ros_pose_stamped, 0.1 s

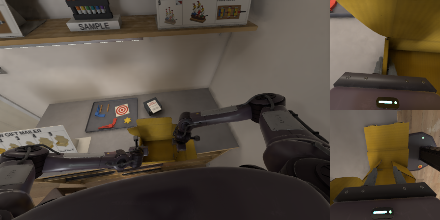R 337 -130 878, 7 -1 -100, -100 6 -7, 45. L 378 118 834, 55 2 -84, -6 -100 -6, 12. Base. Head -9 54. Camera 122 -9 1590, 58 -9 -81, -15 -99 0
right_pose: {position: {x: 0.3371, y: -0.1298, z: 0.8783}, orientation: {x: -0.684, y: 0.728, z: -0.029, w: 0.023}}
right_gripper: {position: 0.0454}
left_pose: {position: {x: 0.3777, y: 0.1182, z: 0.8339}, orientation: {x: -0.957, y: 0.040, z: -0.285, w: 0.021}}
left_gripper: {position: 0.0122}
base: {forward: 0.0000, left: 0.0000, turn_left: 0.000}
head: {pan: -0.150, tilt: 0.950}

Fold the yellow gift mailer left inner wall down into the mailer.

right_pose: {position: {x: 0.3366, y: -0.1294, z: 0.8758}, orientation: {x: -0.685, y: 0.728, z: -0.025, w: 0.021}}
right_gripper: {position: 0.0459}
left_pose: {position: {x: 0.3789, y: 0.1156, z: 0.8187}, orientation: {x: -0.953, y: 0.043, z: -0.298, w: 0.030}}
left_gripper: {position: 0.0092}
base: {forward: 0.0001, left: -0.0001, turn_left: 0.000}
